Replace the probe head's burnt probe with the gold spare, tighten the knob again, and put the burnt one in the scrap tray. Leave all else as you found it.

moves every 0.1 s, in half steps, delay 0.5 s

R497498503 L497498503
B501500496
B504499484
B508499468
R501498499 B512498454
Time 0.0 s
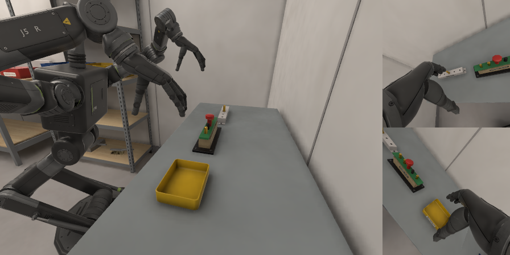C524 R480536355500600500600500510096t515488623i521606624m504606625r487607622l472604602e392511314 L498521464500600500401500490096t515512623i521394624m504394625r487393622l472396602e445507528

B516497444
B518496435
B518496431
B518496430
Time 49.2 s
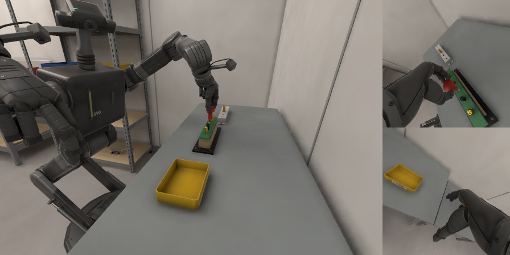C524 R445536309500600500594500465096t515488623i523606624m506606625r490540566l479539560e348511311 L519553416500600500457500410027t516474624i524431625m506432625r490457556l478458551e483498466

L544500491500540500500
L543500493499540499500
L541502491499542499500
L538504491499542499500
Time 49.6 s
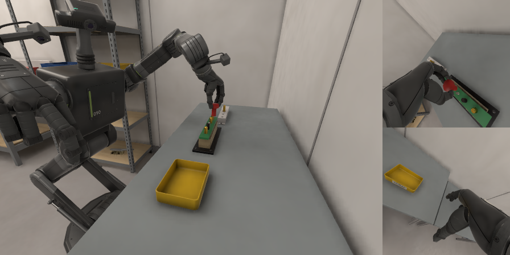C524 R445536309500600500594500465096t515488623i523606624m506606625r490540566l479539560e348511311 L524549415500600500433500426027t516474624i524431625m506432625r490457556l478458551e482495471

L537508492499540499500
L533514494499540499500
L528522495499540499500
L521532496500542500500e512518527
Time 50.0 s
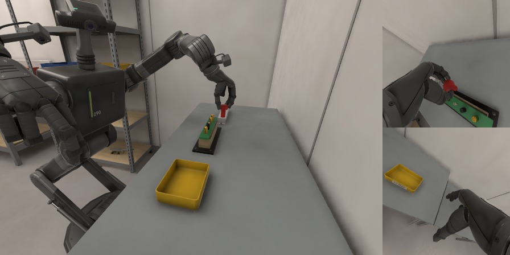C524 R445537309500600500594500465096t515488623i523606624m506606625r490540566l479539560e348511311 L532550413499600500415500447027t516474624i524431625m506432625r490457556l478458551e484496473

L517542498499542501500
L511552500499540499500
L504560502499540499500
L500564503499540499500
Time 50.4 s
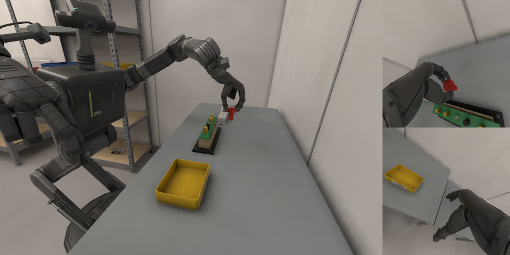C524 R445536309500600500594500465096t515488623i523606624m506606625r490540566l479539560e348511311 L540553411500600500404500473027t516474624i524431625m506432625r490457556l478458551e486500478

L499562501499536501500
L498548504499528501500e509524519
L499536501500518500500
L497524503499510499500
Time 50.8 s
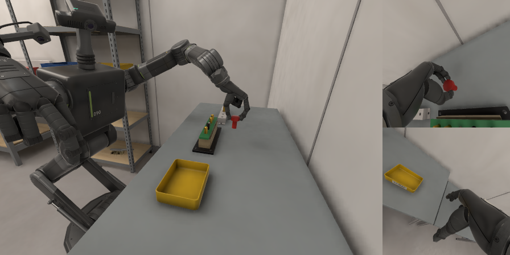C524 R445536309500600500594500465096t515488623i523606624m506606625r490540566l479539560e348511311 L543562410500600500400500501027t516474624i524431625m506432625r490457556l478458551e489504484

L497518503t501477493i498513496m500511496
L501508504t500492498i499504499m500504499
Lt500501500i500499500m500499500
Lt500501500
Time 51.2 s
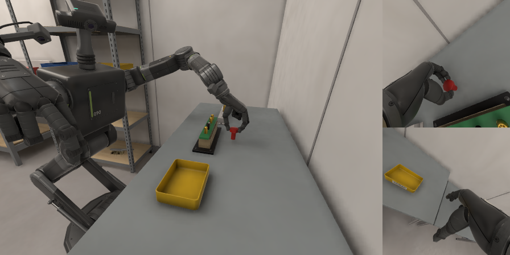C524 R445536309500600500594500465096t515488623i523606624m506606625r490540566l479539560e348511311 L543573410499600500403499523027t516474624i524431625m506432625r490457556l478458551e492511489

Lt500501500i500498500m500498500
Lt500501500i500498500m500498500
Lt500506500i500494500m500494500r500501501l500501501
Li499495500r500503503l500500503
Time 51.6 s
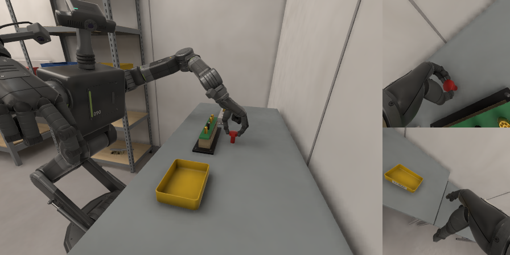C524 R445536309500600500594500465096t515488623i523606624m506606625r490540566l479539560e347511311 L543577410500600500403500526029t516475624i524431625m506432625r490457556l478458551e493513490

Lt499503500i499498500m501497500r500502506l501502505
Li499501500r500501504l500501503
Li500502500r500500503l501502505
Lt500499500r500499504
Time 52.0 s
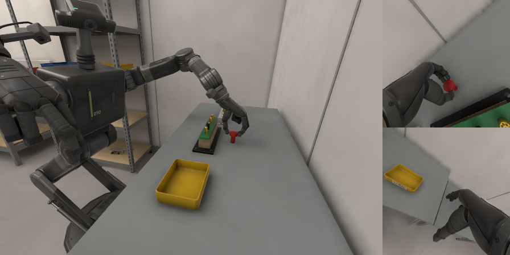C524 R445537309500600500594500465096t515488623i523606624m506606625r490540566l479539560e348511311 L543577410500600500403500526034t516477624i525428625m506429625r490457556l478458551e493513490

hold
Lr500500503l500500502
hold
hold
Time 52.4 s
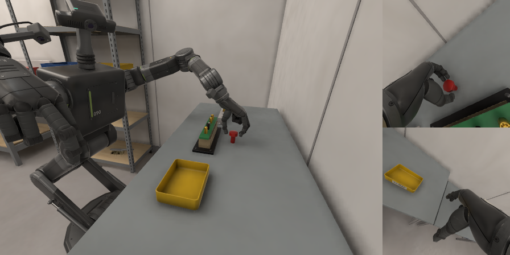C524 R445536309500600500594500465096t515488623i523606624m506606625r490540566l479539560e348511311 L543577410500600500403500526041t515482624i523425625m506425625r490460561l478460555e493513490

L499486501t500505500i500495500m500495500r500500501
L497472503
L497446503
L493426504m500499500
L474414508e481456512
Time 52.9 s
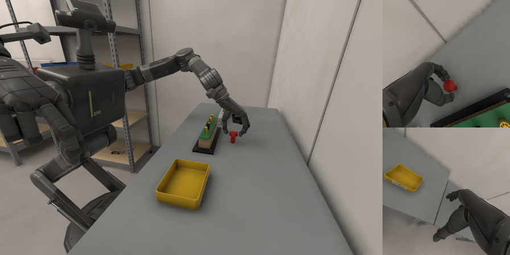C524 R445536309500600500594500465096t515488623i523606624m506606625r490540566l479539560e347511311 L543577410500600500403500526040t515481624i524426625m507425625r490460565l478461560e493513490

L450420514
L423446524
L406476529
L409500529e482478536
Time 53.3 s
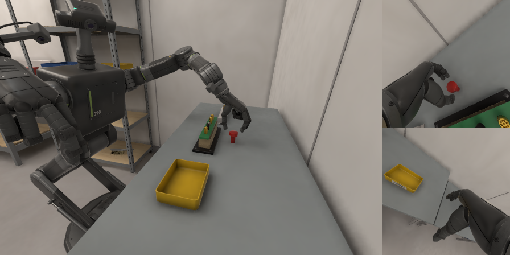C524 R445536309500600500594500465096t515488623i523606624m506606625r490540566l479539560e347511311 L543570410500600500403500526049t515485624i524421625m507420625r490460566l478461560e492511491

L423512524
L453524514
L479524507
L494518503
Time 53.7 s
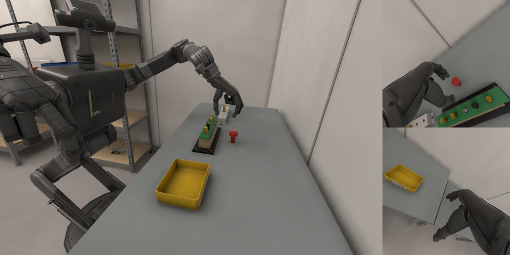C524 R445537309500600500594500465096t515488623i523606624m506606625r490540566l479539560e347511311 L532557413500600499403501526050t515486624i524421625m507420625r490460566l478461560e488503496

hold
hold
hold
L499506501t500497500i500503500m500503500
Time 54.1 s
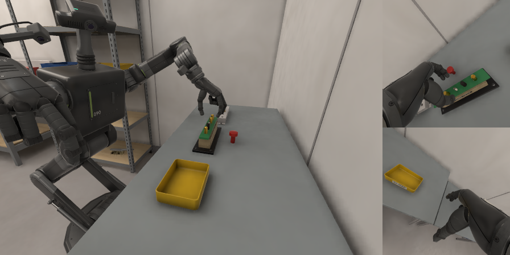C524 R445536309500600500594500465096t515488623i523606624m506606625r490540566l479539560e348512311 L519560416500600499403501526050t515486624i524421625m507420625r490460566l478461560e486500502

L499518501t500496500i500502500m500502500
L499536501t500489499i500505500m500504500r500500498l501500498
L498546504t500498500i500501500m500501500r499500500l501500500
L497542503t500502500r500500501
L498530504r500500501l500500501e503504492
